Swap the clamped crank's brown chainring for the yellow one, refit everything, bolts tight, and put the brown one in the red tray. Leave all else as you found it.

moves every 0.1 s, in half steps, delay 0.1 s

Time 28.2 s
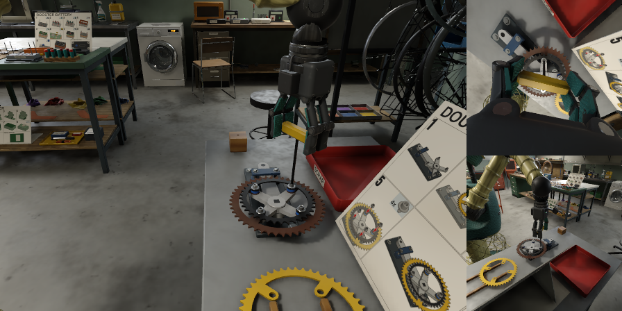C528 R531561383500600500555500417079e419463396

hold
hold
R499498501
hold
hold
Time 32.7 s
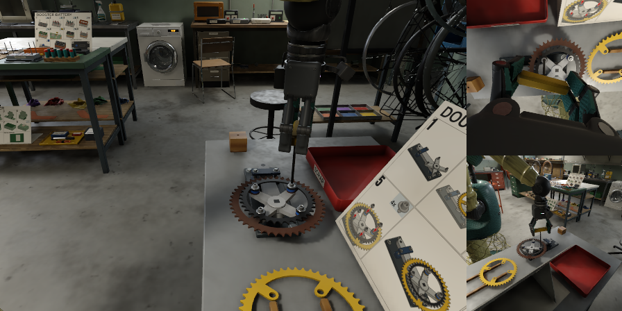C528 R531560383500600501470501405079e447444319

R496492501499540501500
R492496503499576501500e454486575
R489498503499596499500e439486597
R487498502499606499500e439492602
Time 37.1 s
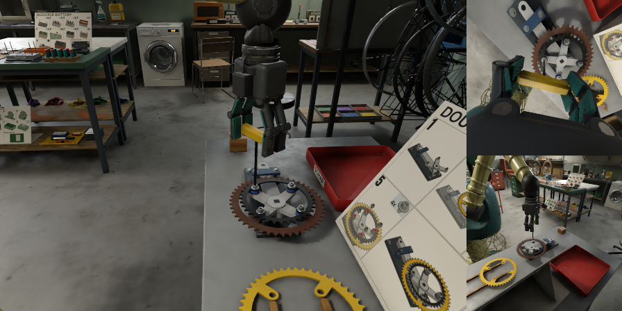C528 R512561381500600500561500421079e404449379

hold
hold
R500502500500472500500
R501504501500442500500
R503504500501416501500
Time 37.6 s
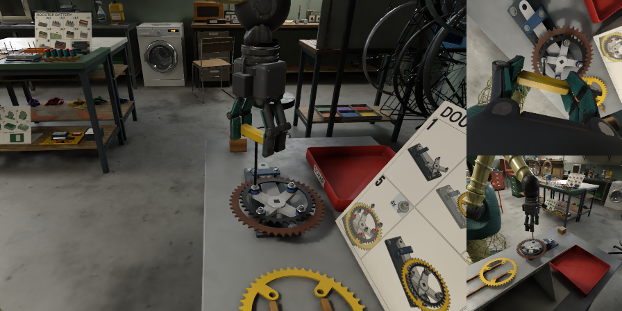C528 R512561382501600499572499431079e405447375

R503504500501398501500e543460396
R503504500501390501500
R503504500503390503500
R503504500503390503500
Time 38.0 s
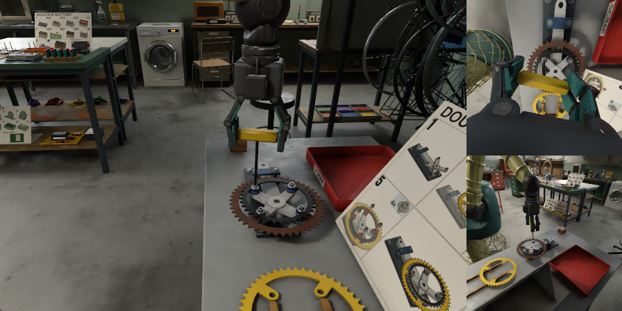C528 R512561382501600499599499490079e411441359

R503502500503390503500e563484382
R501502501501394501500e556492401
R501502501501398501500e535498445
R500502503501400501500e514500483
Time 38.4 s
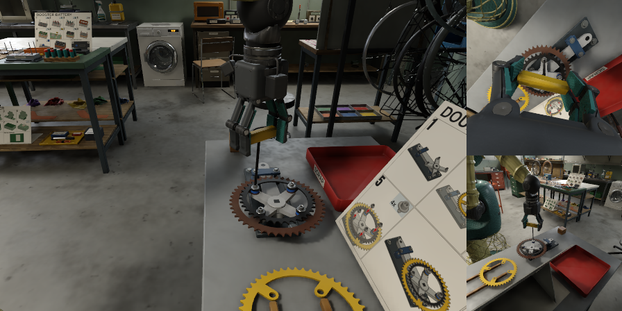C528 R513561382501600500568500573079e424438335

R499500504499402501500e506500500
R497500503499402501500e503500503
R497500503500400503500e503502500
R497500503500400503500e503502500
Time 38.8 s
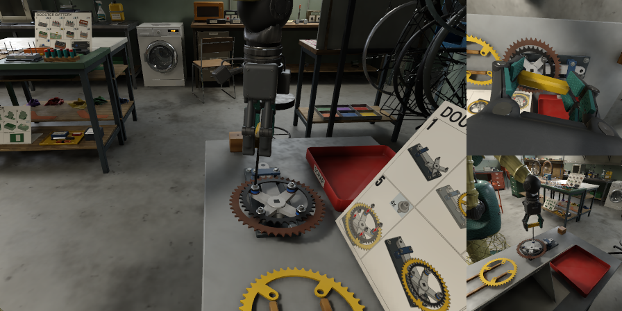C528 R513561382501600500509500600079e424437335

R496500501499400501500e501500501
R496500501499400501500e500500503
R496500501499400501500e500500506
R497500500499400501500e500500506
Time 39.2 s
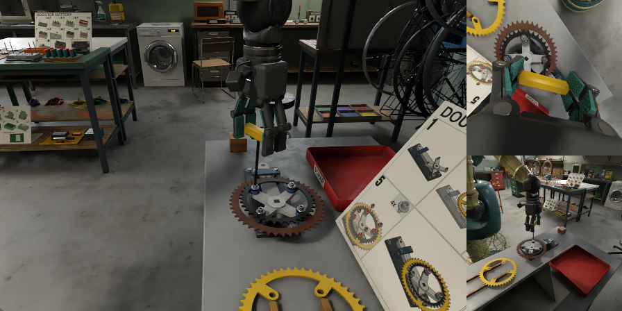C528 R512561383501600500437500578079e424438334

R497500500499400501500e497500506
R497500497500402500500e496500507
R497500497500402500500e496500507
R497500497499400499500e494500509
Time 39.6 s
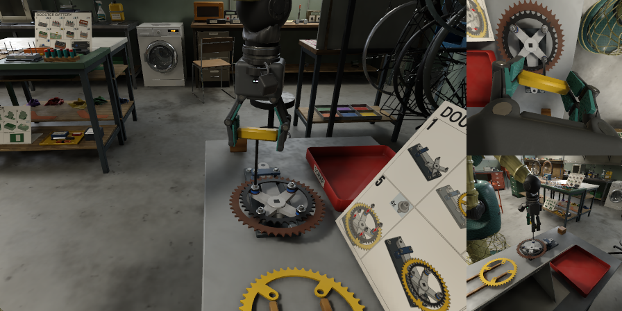C528 R512561383500600501400500504079e424437334

R499500499499400499500e493502510
R499500499499400499500e493500510
R499500499499400499500e493500510
R500500497499400499500e493500507
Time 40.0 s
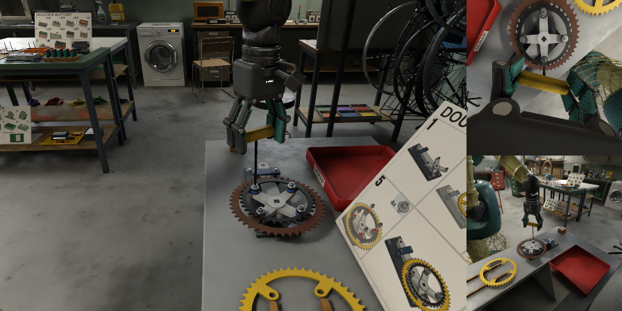C528 R511561382499600501425500433079e423437335

R500500497500406497500e494500506
R500500497500424497500e496498504
R501500499500446497500e496500504
R501500501499472499500
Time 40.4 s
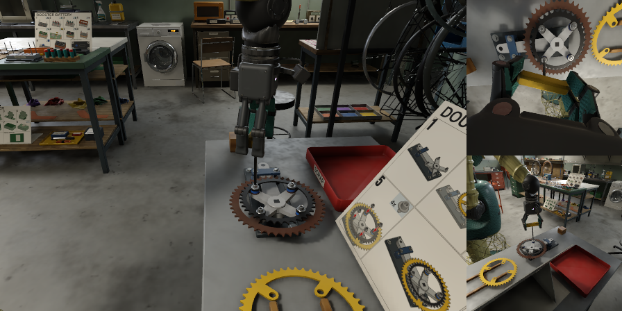C528 R511561382499600501480500402079e423437335

hold
hold
R499500501500512497500
R499500501500522497500
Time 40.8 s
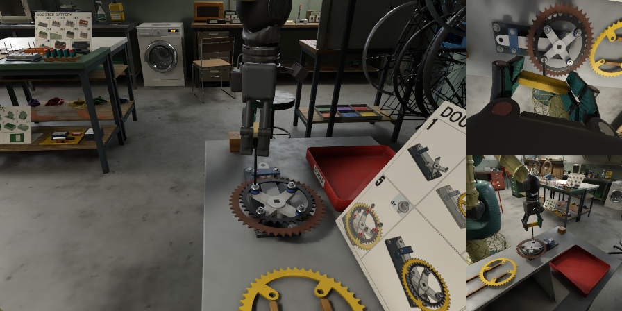C528 R511561382499600500487500401079e423438336

R500496500500516497500
R501490501
R500486500
R499486499500506500500
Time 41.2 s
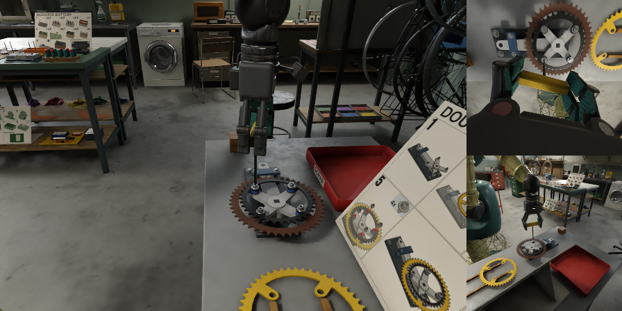C528 R512560382500600500477500403079e420437338

R499490499500538500500e478502537
R503496497500572500500e464508574
R504500496500592500500
R506500491500602500500e461524599
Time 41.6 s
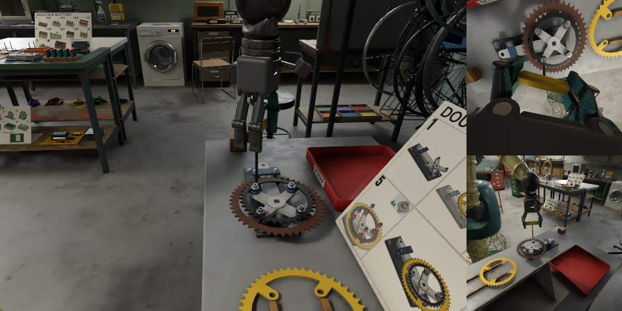C528 R512559382500600500443500418079e413439350

R507498490500606500500e461530605
R507498493499606499500e467536602
R507498493497606500500e474540601
R507500490500604500500
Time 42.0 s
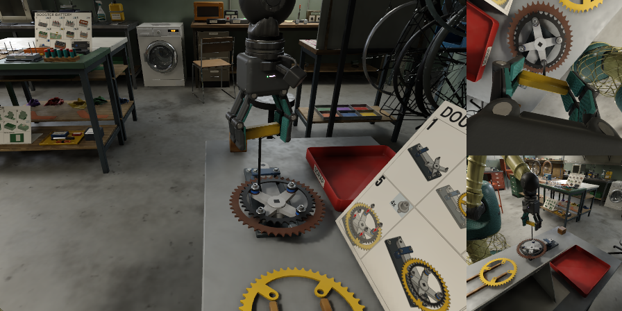C528 R513558379500600500401500485079e406446373

R507500490500600500500e493526552
R506500489500596500500e502514524
R506500489500592500500e506504506
R506500489500592500500e507500499
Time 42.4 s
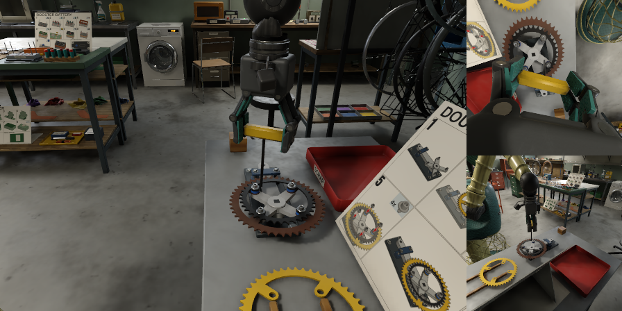C528 R515558377500600500418500557079e406450380

R506500489500592500500e506504506
R506500489500592500500e504506507
R506500486500592500500e506502500
R504498484500594500500e504504507
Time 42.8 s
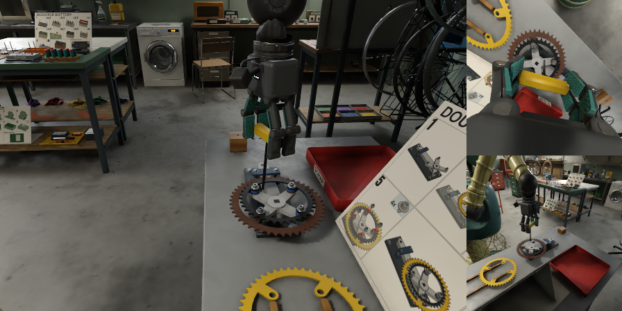C528 R516559375500600500474500597079e407451381

R504498484500594500500e503504508
R503498489500592500500e504502501
R501498487500592500500e503504506
R503498486500594500500e503504506
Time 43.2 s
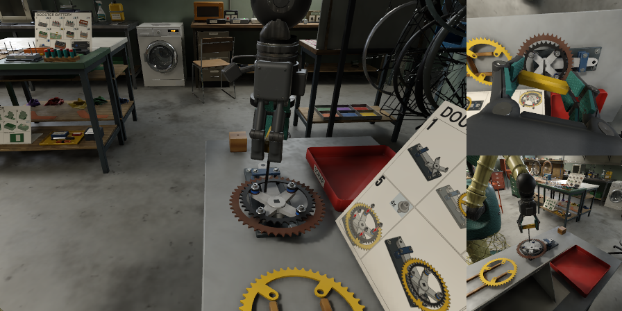C528 R517558372500600500544500590079e408452382

R500500489500592500500e503500500
R500500489500592500500e504498496
R501498487500592500500e503496494
R500498489500594500500e501502504
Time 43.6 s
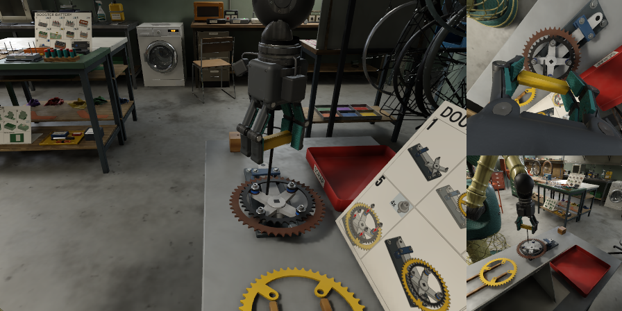C528 R518558369500600500592500539079e408451382

R498500490500594500500e500504506
R497500492500592500500e501502501
R498498490500590500500e501498499
R498500490500590500500e501498496
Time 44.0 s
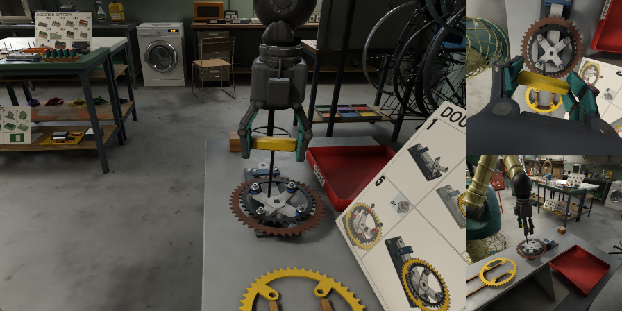C528 R518558367500600500595500470079e409452383

R500502492500586500500e501504504
R500504494500576500500e503504506
R500504497500560500500e504498499
R500502497500532500500
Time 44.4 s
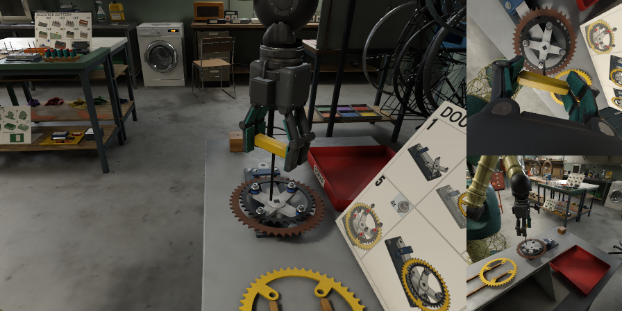C528 R518559365500600500561500421079e409452383

hold
hold
R489500494500494500500
R479502487500490500500
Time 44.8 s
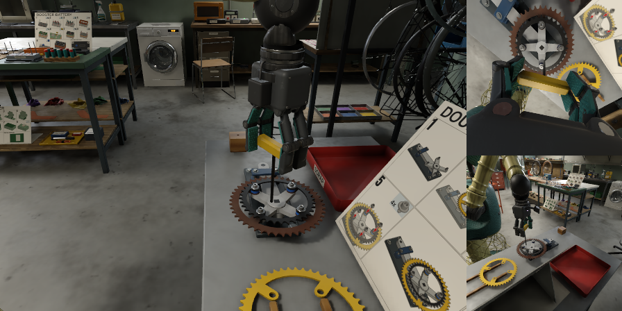C528 R518559365500600500554500416079e409452383

R474502486500490500500
R477502489500492500500
R489504494
R497502500499498501500
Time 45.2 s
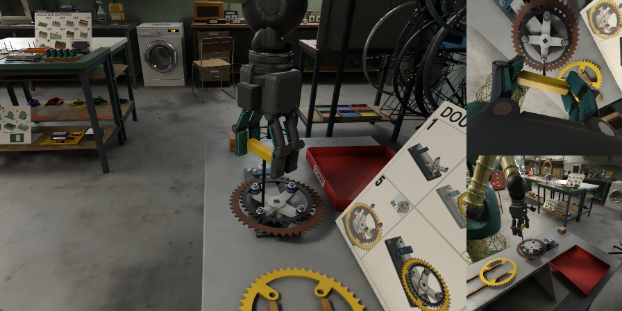C528 R513560362500600500560500420079e406450380

R499504501
R497506500
hold
hold
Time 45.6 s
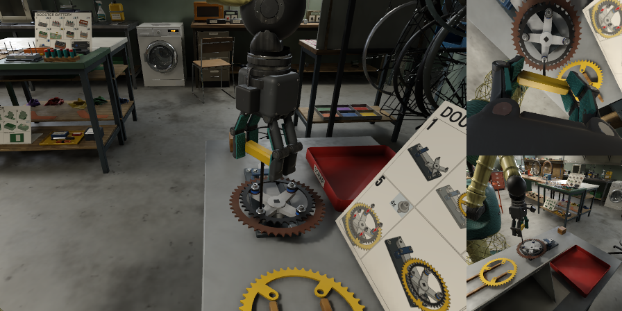C528 R513561362500600500560500420079e406450381

R499500501500500500500
hold
R499500501500496500500
R500500500501472501500e507482465
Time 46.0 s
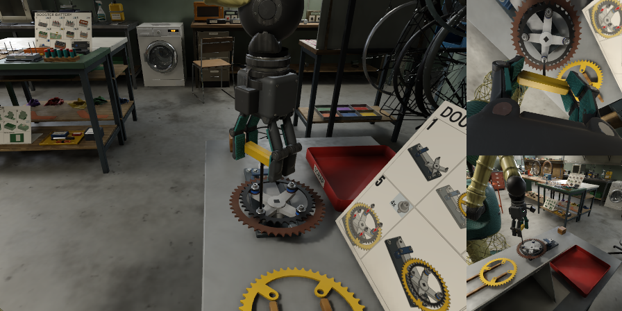C528 R513561362500600499561499420079e406451381

R501502499501444501500
R501502499501416501500
R503502500501398501500
R504502499501390501500e531456377
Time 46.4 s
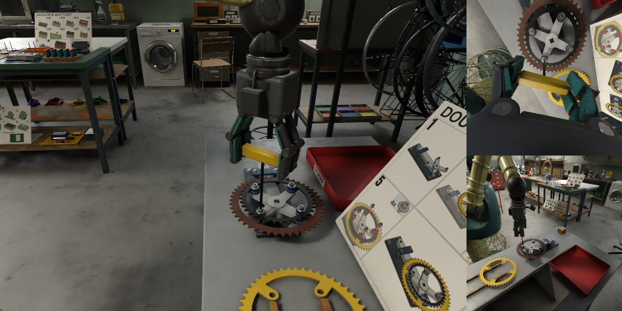C528 R513561362501600498591499458079e409443365

R504502499503390503500
R504502499503394503500
R501502501503398503500e534482396
R501502504501400501500e523492439
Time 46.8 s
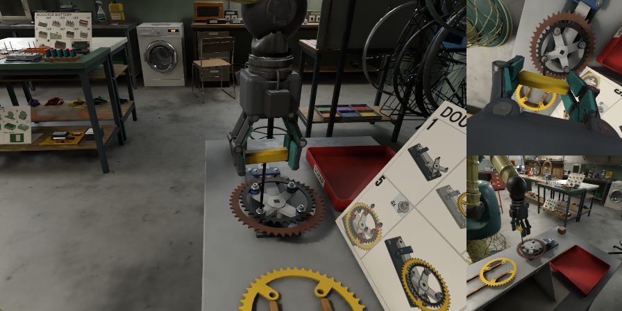C528 R514561362500600499592500538079e416437341

R500502503501402501500e513498476
R500502503501402501500e507500493
R499502504501400501500e506500500
R499502504500400503500e504500501
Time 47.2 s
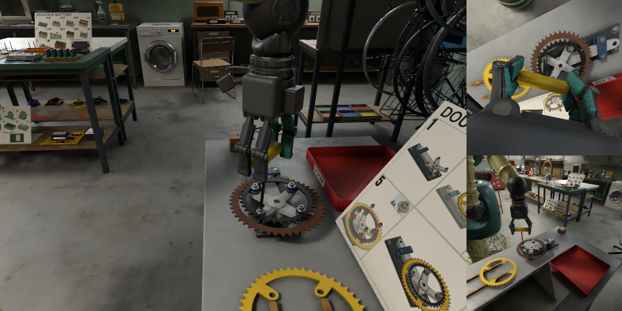C528 R514561362501600500541500591079e417437338

R499500504499402501500e504502501
R497500503499402501500e503502503
R497500503499400501500e501500504
R496500501499400501500e500500506
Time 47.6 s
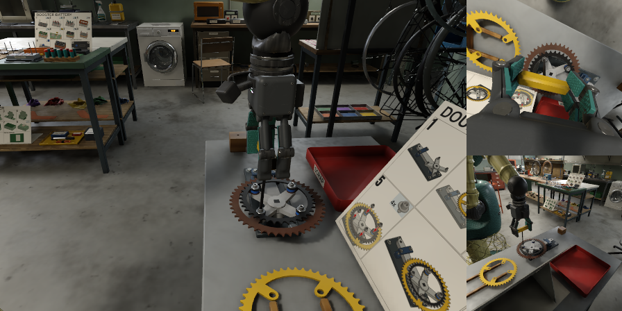C528 R514561363501600500476500597079e417437337

R496502501499400501500e499502507
R496502501499400501500e497502509
R496502499499402501500e497502509
R496502499499402501500e497500509
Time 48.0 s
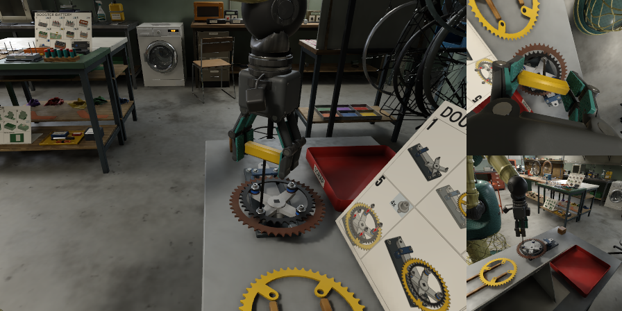C528 R513561364500600501411500545079e417437337

R496502499497400500500e496500510
R496502499497400500500e494500511
R497502497499400499500e494500511
R499500496499400499500e494500511
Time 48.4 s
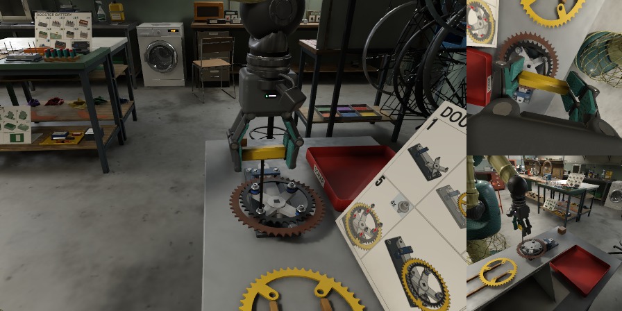C528 R513561364500600501404500471079e416436338

R499500496499400499500e494502509
R499500496499400499500e493502510
R500500497499404499500e493500510
R500500500499420499500e496500510
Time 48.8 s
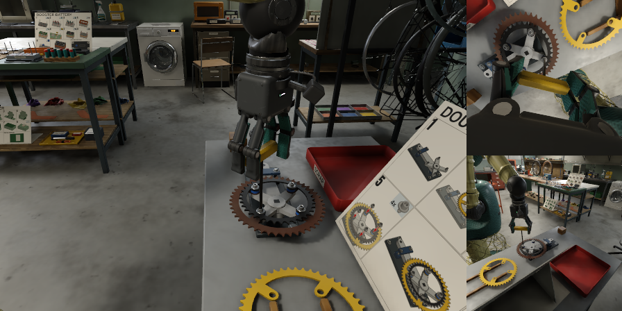C528 R512561363499600501451500413079e416437339

R500500500499440499500e496500507
R500500500500468497500
R500500500501490499500
Re499500501
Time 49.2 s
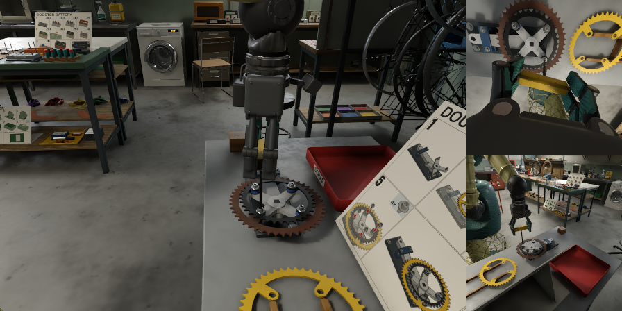C528 R512561363500600499486499401079e416437339

hold
hold
R499500501500512497500
R501500501501522499500
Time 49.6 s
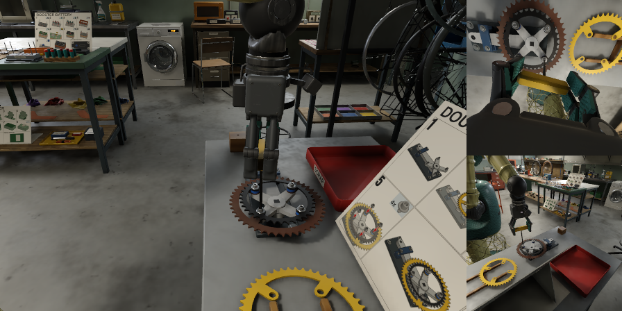C528 R512561363499600499485499401079e415437341

R501496501501516499500
R500490500
R500484500
R500480506500506497500
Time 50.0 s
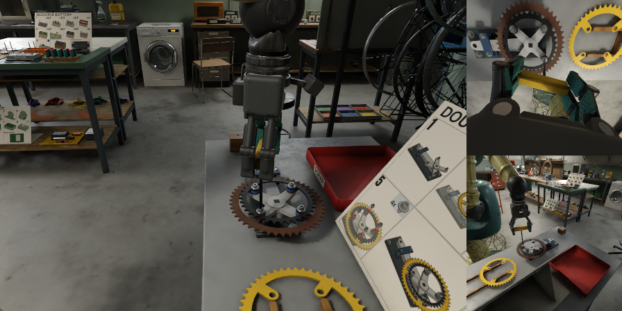C528 R512560363500600500476500403079e413437342

R497478531500534500500e474510555
R496476564499566501500e464524605
R494484603499590501500e457542646
R493494625500604500500e456558662
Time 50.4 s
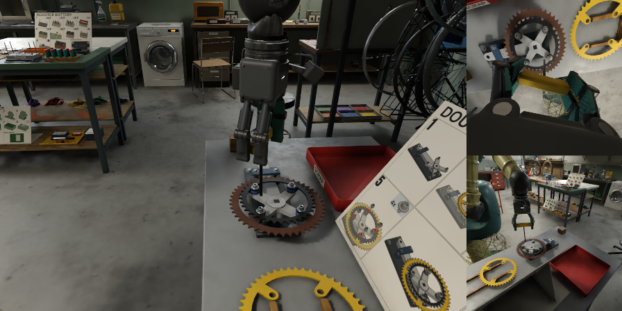C528 R512555372500600500444500417079e406442362

R494500617500596500500e470550616
R497502600501582499500e493524547
R498500588503576500500e510504507
R497498589503574500500e513504507
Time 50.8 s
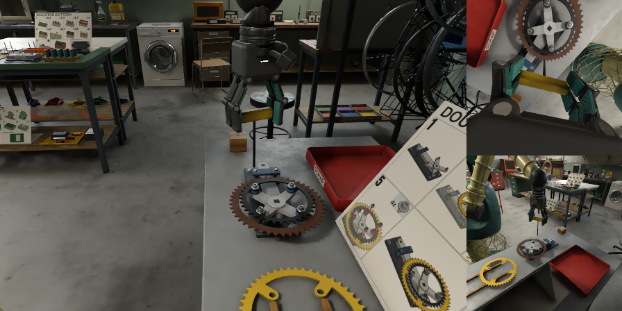C528 R511555397500600499404500473079e403449379

R495500593501574499500e511508514
R495502593500574500500e511512517
R497500586503576500500e516512518
R498498585503576500500e517510514
